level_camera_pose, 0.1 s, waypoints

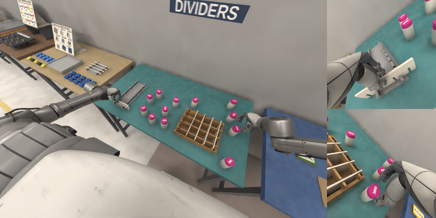R 483 611 320, 0 100 0, 18 0 98, 55, tips 13 15 134, 26 86 135, 7 86 135, -11 44 71. L -368 674 584, 0 100 0, -50 0 -86, 2, tips 17 -40 134, 26 -58 136, 7 -58 135, -11 -44 70. Base. Camera 735, 0 80 59, 100 0 0
R621653330500600500518500598055t500500500i500500500m500500500r500500500 L408669396500600500450500414002t500500500i500500500m500500500r500500500 B500500500

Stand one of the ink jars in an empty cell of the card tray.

R621653330500600500518500598056r499500500 L408668396500600500450500414000t502486494i498508497m499506497r500501498 B500501500
